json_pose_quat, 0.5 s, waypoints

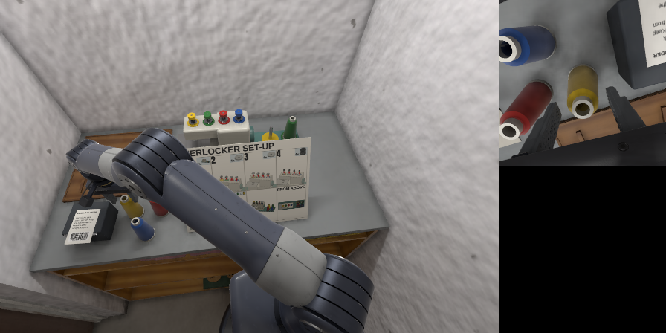R 445 501 109, 0 0 -100, 6 100 0, 59. Base. Head -7 54. Camera 14 146 817, 58 -8 -81, -13 -99 0
{"arm": {"position": [0.445, 0.501, 0.109], "rotation": [0.000, -0.028, -1.000, 0.002], "gripper": 0.059}, "base": [0.000, 0.000, 0.000], "head": [-0.127, 0.942]}

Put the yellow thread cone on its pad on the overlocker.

{"arm": {"position": [0.446, 0.502, 0.079], "rotation": [0.000, -0.028, -1.000, 0.001]}, "head": [-0.126, 0.941]}
